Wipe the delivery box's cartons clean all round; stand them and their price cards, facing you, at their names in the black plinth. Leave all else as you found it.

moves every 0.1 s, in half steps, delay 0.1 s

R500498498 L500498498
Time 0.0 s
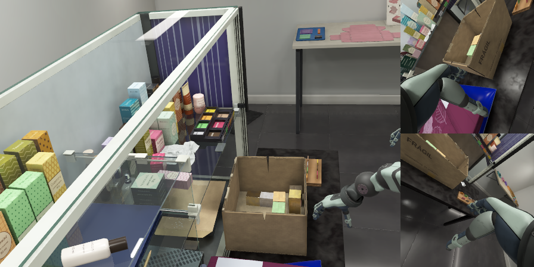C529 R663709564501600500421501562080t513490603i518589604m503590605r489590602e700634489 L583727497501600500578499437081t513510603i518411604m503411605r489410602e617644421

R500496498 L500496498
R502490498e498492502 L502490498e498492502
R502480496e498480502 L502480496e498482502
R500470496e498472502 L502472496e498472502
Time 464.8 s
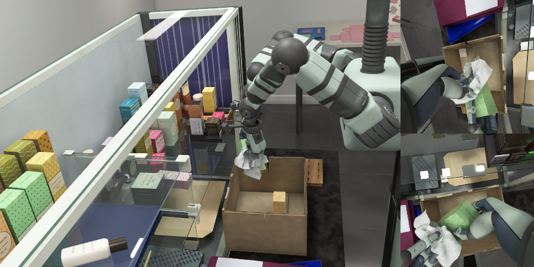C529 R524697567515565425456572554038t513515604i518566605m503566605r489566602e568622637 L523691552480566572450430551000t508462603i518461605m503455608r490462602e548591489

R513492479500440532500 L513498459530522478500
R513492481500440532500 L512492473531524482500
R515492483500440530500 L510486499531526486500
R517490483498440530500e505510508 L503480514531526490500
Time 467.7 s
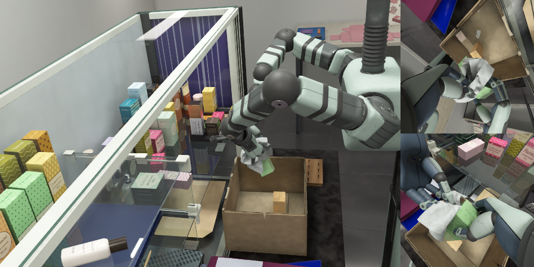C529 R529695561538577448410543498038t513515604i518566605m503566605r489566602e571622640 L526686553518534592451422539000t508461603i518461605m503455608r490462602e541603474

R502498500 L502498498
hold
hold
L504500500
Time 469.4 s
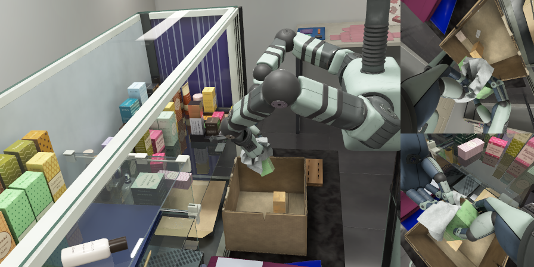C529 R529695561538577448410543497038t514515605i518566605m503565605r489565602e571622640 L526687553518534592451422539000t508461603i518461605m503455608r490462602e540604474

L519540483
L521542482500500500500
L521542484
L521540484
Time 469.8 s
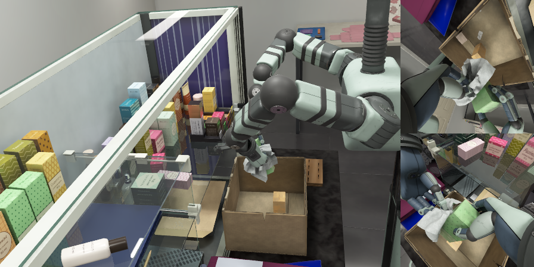C529 R529695561538577448410543497038t513515605i518565605m503565605r489565602e571622640 L530696549519533592451422538000t508461603i518461605m503455608r490462602e538607473

L521540484
L517534487
L502506498
L489476513
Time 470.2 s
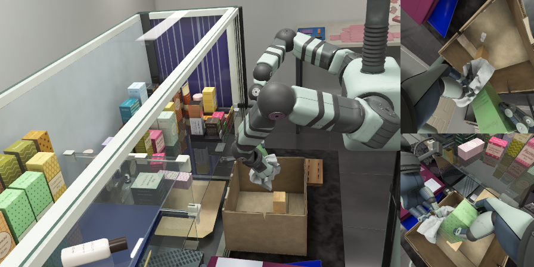C529 R529695561538577448410543497038t514515605i518565606m503565605r489565602e571622640 L533703546519534592451422538000t508461603i518461605m503455608r490462602e537610472

L483462519
L482460521
L482458521
L480458522
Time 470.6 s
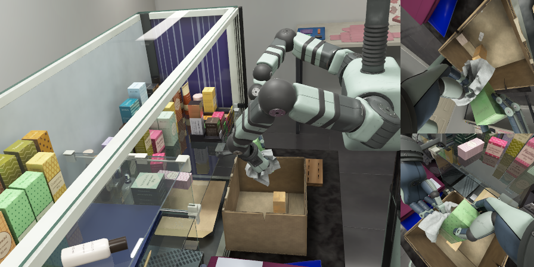C529 R529695561538577448410543498038t513514605i518565606m503565605r489565602e571622640 L529696549519534592451422539000t508461603i518461605m503455608r490462602e539607473

L480458524
L484464521
L499494508
L513524491
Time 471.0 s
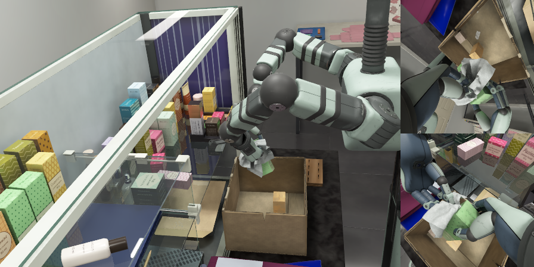C529 R529695561538577448410543498038t513515605i518565605m503565605r489565602e571622640 L525688553519534592451422539000t508461603i518461605m503455608r490462602e539605475

L521538482
L523542482
L521542482
L521540482
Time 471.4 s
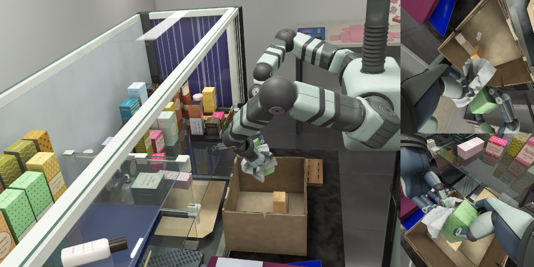C529 R530695561538577448410543498038t513514605i518565606m503565605r489565602e571622640 L528697549519534592451422539000t508461603i518461605m503455608r490462602e538609473

L521542482
L519536483
L506506496
L489474511
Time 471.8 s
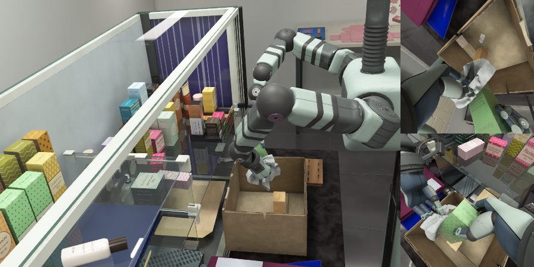C529 R529695561538577448410543497038t514514605i518565606m503565605r489565602e571622640 L532704546519534592451422538000t508461603i518461605m503455608r490462602e537611472

Rt502532490m500489498 L481460519
L482460521
L482460523
L482460521
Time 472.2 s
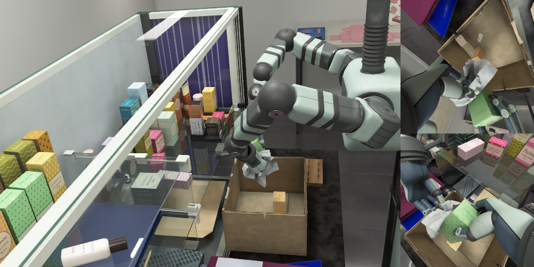C529 R529695561538577448410543498038t513514605i518565606m503565605r489565602e571622640 L527697550519534592451422539000t508461603i518461605m503455608r490462602e538608474

L482458521
L481460519
R504498496 L486470499
R506498496500496504500 L496484472504502500500
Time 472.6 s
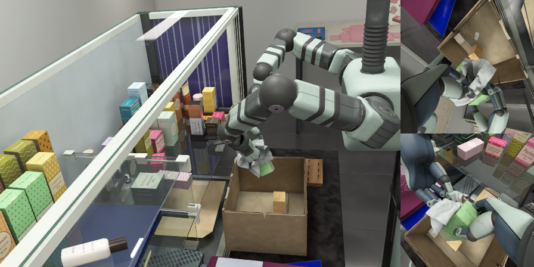C529 R529695561538577448410543497038t513514605i518565606m503565606r489565602e571622640 L523688553519534592451422539000t508461603i518461605m503455608r490462602e539605474

R513492487505472520500 L517510455516508499500
R522486478509446537500 L534538449528516498500
R526484474509434545500 L540550449532522500500
R526484476509432545500 L537546455531524506500
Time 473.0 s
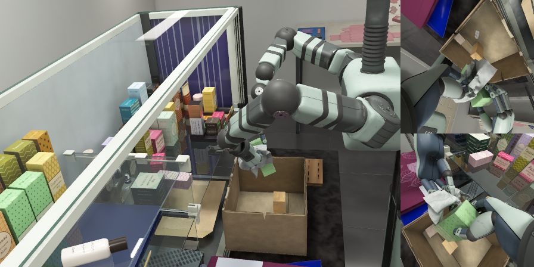C529 R532693558534586462407525473038t514514605i518565606m503565606r489565602e571619640 L527692544527520594453417531000t508461603i518461605m503455608r490462602e539612465

R528484478509432545500e502496500 L532528478527528510500
R529484480509434545500e502498502 L528506500523530512500
R529486482509434545500t501532489m501489497e502498500 L523494506517530517500
R529486482509438543500e502496500 L516490505513530517500
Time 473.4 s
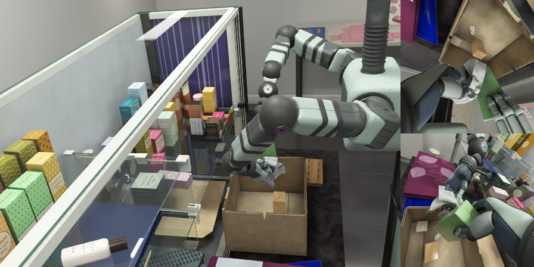C529 R537690554516597483429499430038t514514605i518565606m503565606r489565602e572618640 L534696540546504589466409522000t508461603i518461605m503455608r490462602e537615466

R519490487506462528500 L510492501507518512500
R508496495501486508500 L504496500502506504500
hold
hold
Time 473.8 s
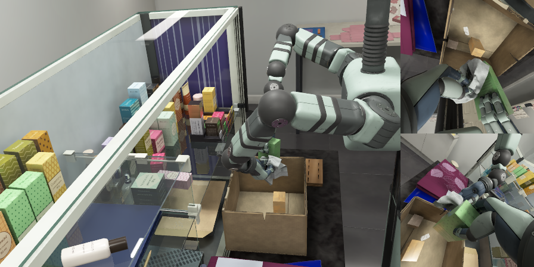C529 R540689552503599488449492415038t514514604i518565606m503565606r489565602e572618640 L535695540556504583475405521000t508461603i518461605m503455608r490462602e537613468

R502498500500502500500
hold
hold
hold
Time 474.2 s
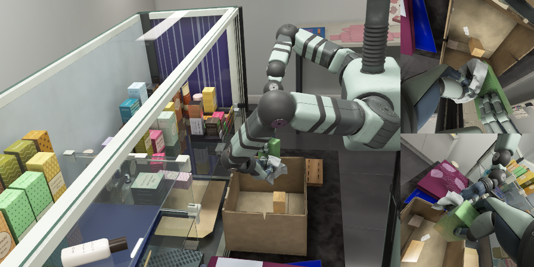C529 R540689552503599488448492415038t514514604i518565606m503565606r489565602e572618640 L535695540556504583475406521000t508461603i518461605m503455608r490462602e537613468

hold
L504500502
L506500504
L508500505
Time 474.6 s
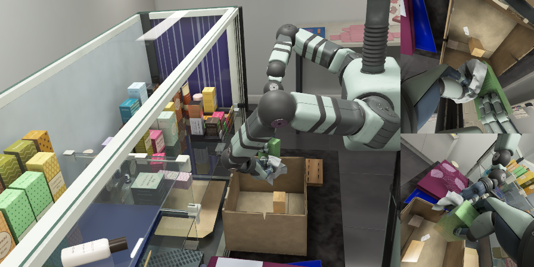C529 R540689552503599488448492415038t514514604i518565606m503565606r489565602e572618640 L536695540555504583475406521000t508461603i518461605m503455608r490462602e537613468

L509500507498498500500
Rt500532490r501497500 L509500509
L507498508
L509498507
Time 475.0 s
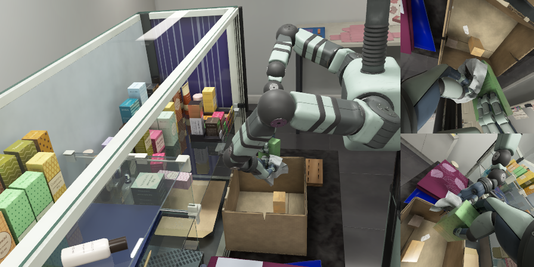C529 R540689552503599488448492415038t513514605i518565606m503565606r490565602e572618640 L537696542555505584475406522000t508461603i518461605m503455608r490462602e537613469

L509500507
L509500507
R502498500 L502498498
hold
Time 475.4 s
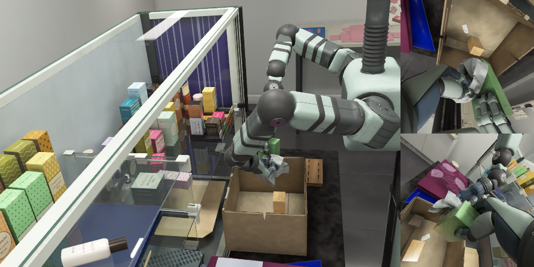C529 R540689552503599489448492415038t510514604i518564606m504565606r490566603e573618640 L538696543555505584475406522000t508461603i518461605m503455608r490462602e537613469

Rt505533490
hold
hold
hold
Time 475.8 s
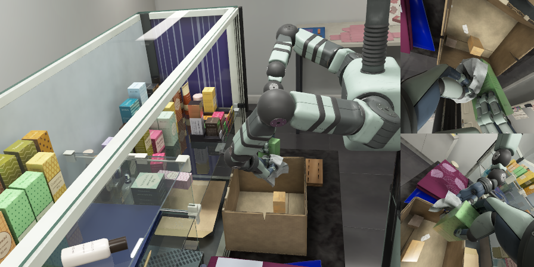C529 R540689552503599488448492415038t512514605i518564606m504565606r490565603e573618640 L537696542555505584475406522000t508461603i518461605m503455608r490462602e537613469

hold
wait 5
Rt505533490
hold
L502506502
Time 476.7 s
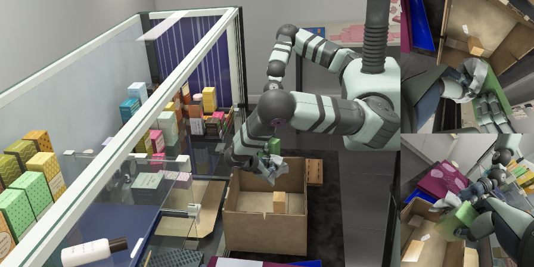C529 R540689552503599488448492415038t513514605i518564606m504565605r490565603e573618640 L537696542555505584475406522000t508461603i518461605m503455608r490462602e537613469

L500522502
L498534504
L496538504
L498540504
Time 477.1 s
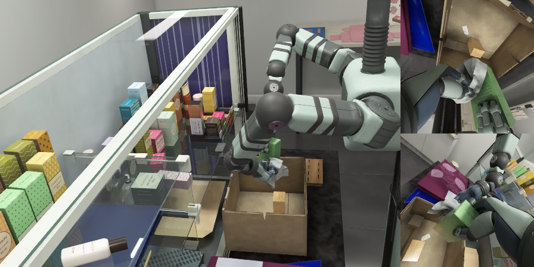C529 R540689552503599489448492415038t514513605i518564606m504564605r490564602e573618640 L537701543555504584475406522000t508461603i518461605m503455608r490462602e534618472

L498540504
L498526504
L500494506
L501466508500500502500
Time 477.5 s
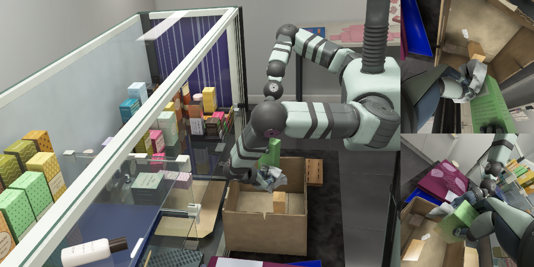C529 R540689552503599489448492415038t514513605i518564606m504564605r490564602e573618640 L535708543555504584474406522000t508461603i518461605m503455608r490462602e533622473

L501456508
L500456506
L501454508m502517491
L499464510502500500500
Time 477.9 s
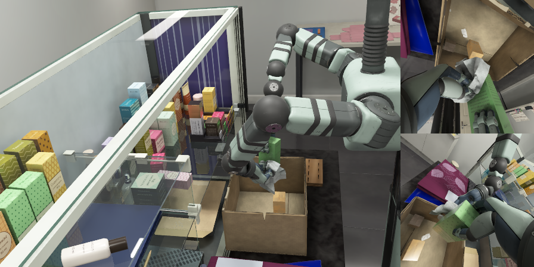C529 R540689552503599489448492415038t514513605i518564606m504564605r490564602e573617640 L535700544555505584475406522000t508461603i518460605m503454608r490462602e535616472

L498500506
L498528504
Rt501533489r499497500 L496538502
L498540502
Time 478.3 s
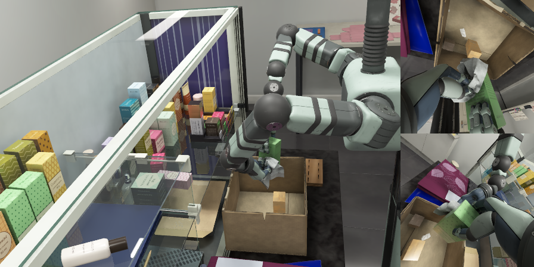C529 R540689552503599489448492415038t514513605i518564606m504564605r490564602e573618640 L533701545555505584475406522000t508461603i518460605m503455608r490462602e533620473

L498540504
L498526504
L500494504
L500466506
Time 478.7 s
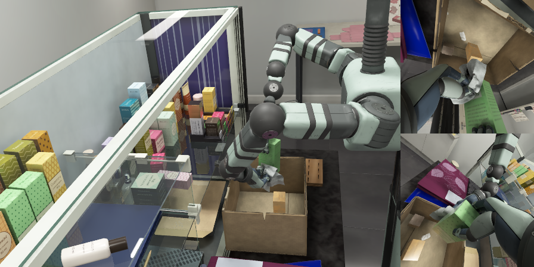C529 R540689552504599489448492415038t514513605i518564606m503564605r489564603e572617640 L532708546554505584475406522000t508461603i518460605m503454608r490462602e532624475

L500456506
L500456506
L500456506
L496460500
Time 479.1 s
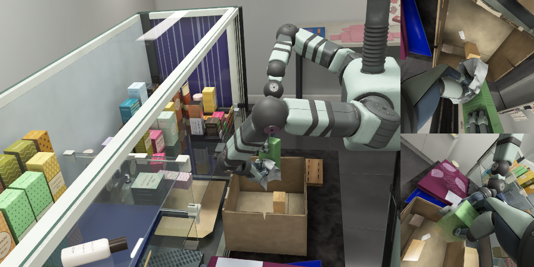C529 R540689552503599489448492415038t514513605i518564606m503564605r489564603e573618640 L531699547554505584475406522000t508461603i518460605m503454608r490462602e534618473

L489476485
R506500500502492504500 L484490479508508505500
R512502499509474513500t502534489i499481495m500489497r501495499 L485498493527528516500
R518504499511458519500 L489498509542546527500
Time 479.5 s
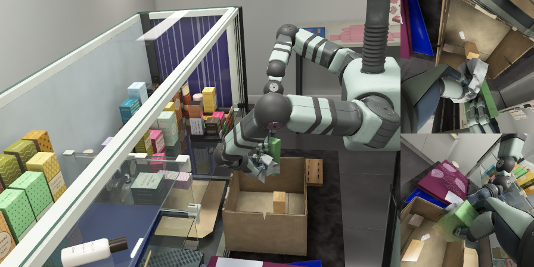C529 R540689552501600490453492412038t514513605i518564606m503564605r489564603e572617640 L528695544559502581480404517000t508461603i518460605m503454608r490462602e534618473

R520506503514452521500 L489494513543552537500
R520504505514452523500 L497486514537554541500
R524504502514450523500 L517472519531554546500
R524504502516452521500 L534462522526554550500
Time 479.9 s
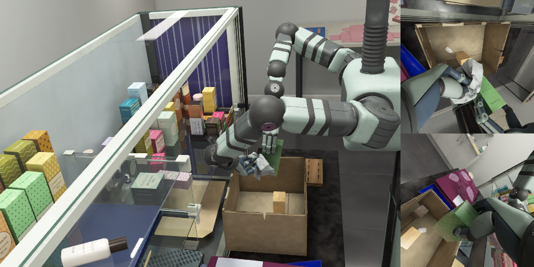C529 R544691552486599498488497401038t514513605i517564605m503564605r490563603e572615638 L528693546586502551509401489000t508461603i518460605m503454608r490462602e533616482

R522504502516452523500e493492486 L538456523518554555500
R518504501511460519500 L532462520509544547500
R512502501507478510500 L517480511504522526500
hold
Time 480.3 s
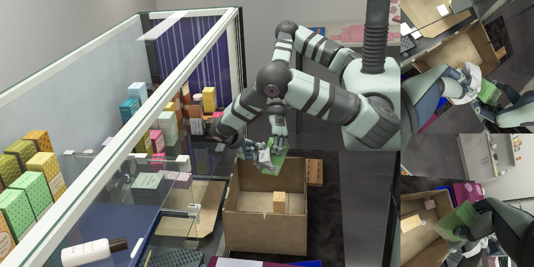C529 R547692553472596501520507402038t514513605i517564605m503564605r490563603e571613636 L535686550593531520536412469000t508461603i518460605m503454609r490462602e541601495

L498500496500500500500
L500500496
R502498498
hold
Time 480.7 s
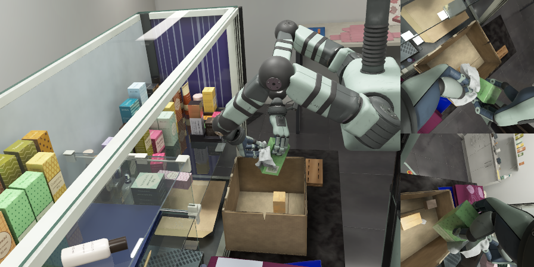C529 R547692553472596502521508403038t514513605i517564605m503564605r490563603e571613636 L534687550593531520536412469000t508461603i518460605m503454609r490462602e541601495

L506496500
R504498500 L506498500
hold
R502498498
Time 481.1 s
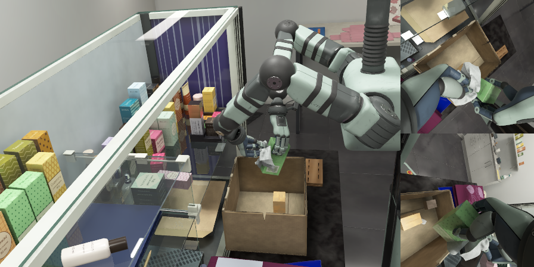C529 R547692553472596502521508403038t514513605i517564605m503564605r490563603e571613636 L535686550593531520536412469000t508461603i518460605m503454609r490462602e541601495

hold
hold
hold
hold
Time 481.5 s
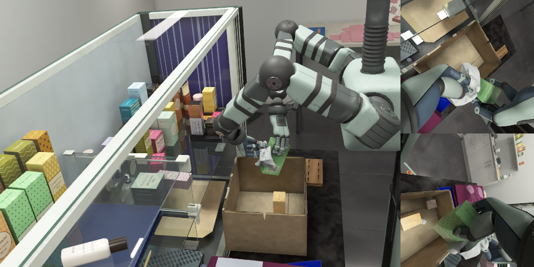C529 R547692553472596502521508403038t514513605i517564605m503564605r490563603e571613636 L535686550593531520536412469000t508461603i518460605m503454609r490462602e541601495

hold
hold
L504500500
L508500499
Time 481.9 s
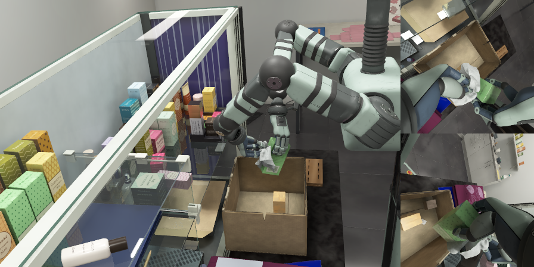C529 R547692553472596502521508403038t514513605i517564605m503564605r490563603e571613636 L535686550593531520536412469000t508461603i518460605m503454609r490462602e541601495

L512502499
L512502501
L512502501
L512502501500502500500
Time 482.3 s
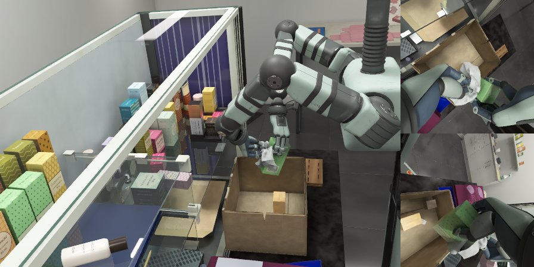C529 R547692553472596502521508403038t514513605i517564605m503564605r490563603e571613636 L537687550593531520536412469000t508461603i518460605m503454609r490462602e542600495

L512504501
L512504501
L500498498
R500496498
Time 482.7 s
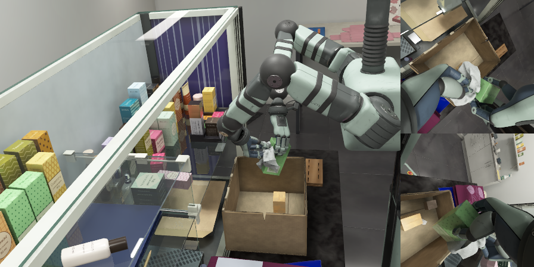C529 R548692553472596502521508403038t515513605i518564605m503564605r490563603e571613636 L538688550593531519536412469000t508461603i518460605m503454609r490462602e542600496

hold
hold
hold
hold
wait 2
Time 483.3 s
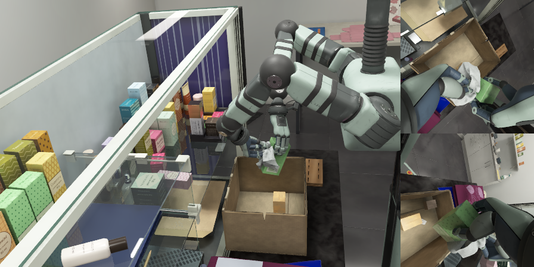C529 R548692553472596502521508403038t515513605i517564605m503564605r490563603e571612636 L538687550593531519536412469000t508461603i518460605m503454609r490462602e542600496

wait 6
L498518500
L490536501
L486544501
L488544499
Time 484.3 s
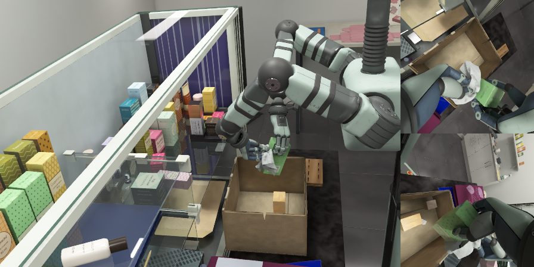C529 R548692553472596502521508403038t515513605i518564605m503564605r490563603e571613636 L536692551593531519536412469000t508461603i518460605m503454609r490462602e539606497

L488542499
L488542501
L488542501
L490536501
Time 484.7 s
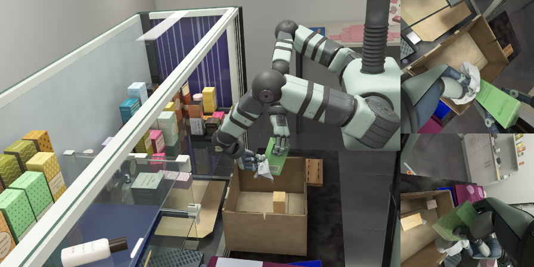C529 R548692553472596502521508403038t515513605i517564605m503564605r490563603e571612636 L532702551593531519535412469000t508461603i518460605m503454609r490462602e535614499

L502506502
L514472501
L518456501
L520454501
